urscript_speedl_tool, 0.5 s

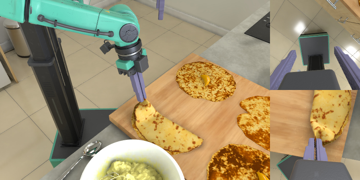R 12 497 471, 21 96 -16, -62 0 -79, 3. L 87 413 835, 0 100 0, 1 0 -100, 80. Camera 583, -1 71 71, 100 1 0

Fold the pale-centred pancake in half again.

speedl(in_tool([0.173, 0.000, 0.000, 0.00, -0.41, -0.01]), a=5) # right
rq_move(254) # right
speedl(in_tool([0.000, 0.000, 0.000, 0.00, 0.00, 0.00]), a=5) # left
rq_move(0) # left
